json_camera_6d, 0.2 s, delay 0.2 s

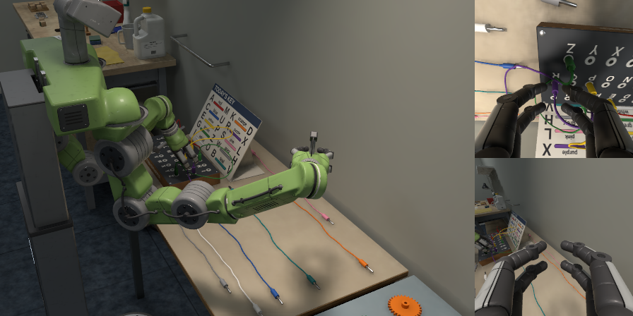R 201 -3 1416, 18 -21 96, 98 10 -16, 21, tips 18 -18 147, 18 19 146, -18 18 147, -18 -19 146. L -176 11 1899, 34 70 63, -49 -44 75, 22, tips 18 19 147, 18 -18 147, -18 -20 147, -18 20 147. Base. Camera 1051, 1 -87 -49
{"right": {"position": [0.201, -0.003, 1.416], "rotation": [0.062, -0.972, -0.228, 0.981, 0.100, -0.163], "gripper": 0.021, "thumb": [0.018, -0.018, 0.147], "index": [0.018, 0.019, 0.146], "middle": [-0.018, 0.018, 0.147], "ring": [-0.018, -0.019, 0.146]}, "left": {"position": [-0.176, 0.011, 1.899], "rotation": [-0.798, 0.570, -0.193, -0.494, -0.436, 0.752], "gripper": 0.022, "thumb": [0.018, 0.019, 0.147], "index": [0.018, -0.018, 0.147], "middle": [-0.018, -0.020, 0.147], "ring": [-0.018, 0.020, 0.147]}, "base": [0.000, 0.000, 0.000]}

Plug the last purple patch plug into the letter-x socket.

{"right": {"position": [0.201, -0.003, 1.416], "rotation": [0.062, -0.972, -0.228, 0.981, 0.101, -0.163], "gripper": 0.021, "thumb": [0.018, -0.018, 0.147], "index": [0.018, 0.019, 0.146], "middle": [-0.018, 0.019, 0.147], "ring": [-0.018, -0.020, 0.146]}, "left": {"position": [-0.118, -0.055, 1.867], "rotation": [-0.653, 0.739, -0.164, -0.618, -0.395, 0.679], "gripper": 0.022, "thumb": [0.018, 0.019, 0.147], "index": [0.018, -0.018, 0.147], "middle": [-0.018, -0.019, 0.147], "ring": [-0.018, 0.019, 0.147]}, "base": [0.000, 0.000, 0.000]}
